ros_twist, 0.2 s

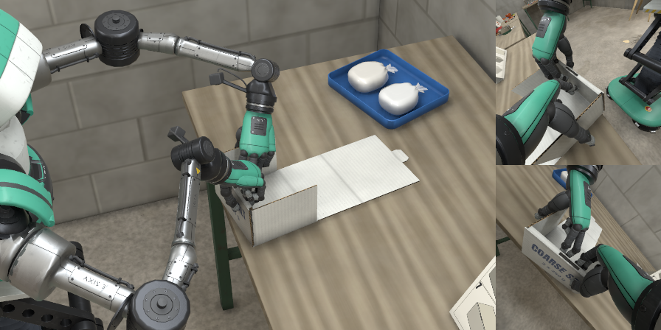R 498 -46 81, 0 0 -100, 95 31 0, 12, tips 15 31 124, 24 57 125, 6 59 125, -10 40 64, -22 39 59. L 520 64 70, -29 11 -95, 20 98 5, 96, tips 15 12 123, 24 -105 124, 6 -105 125, -10 -40 66, -21 -39 59. Base. Camera 239 -1237 1253, 17 73 -66, 96 -27 -5

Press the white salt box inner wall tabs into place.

right_twist: {linear: {x: 0.001, y: -0.001, z: -0.025}, angular: {x: 0.00, y: 0.00, z: 0.00}}
right_gripper: {position: 0.000}
right_thumb: {thumb_x: 0.018, thumb_y: 0.123, thumb_z: -0.069}
right_index: {index_x: -0.013, index_y: -0.060, index_z: -0.029}
right_middle: {middle_x: -0.005, middle_y: -0.062, middle_z: -0.034}
right_ring: {ring_x: 0.000, ring_y: 0.006, ring_z: -0.018}
right_little: {little_x: 0.002, little_y: 0.000, little_z: -0.005}
left_twist: {linear: {x: 0.000, y: 0.000, z: 0.000}, angular: {x: 0.00, y: 0.00, z: 0.00}}
left_gripper: {position: 0.096}
left_thumb: {thumb_x: 0.000, thumb_y: 0.000, thumb_z: 0.000}
left_index: {index_x: 0.000, index_y: 0.000, index_z: 0.000}
left_middle: {middle_x: 0.000, middle_y: 0.000, middle_z: 0.000}
left_ring: {ring_x: 0.000, ring_y: 0.000, ring_z: 0.000}
left_little: {little_x: 0.000, little_y: 0.000, little_z: 0.000}
cmd_vel: {linear: {x: 0.000, y: 0.000}, angular: {z: 0.00}}
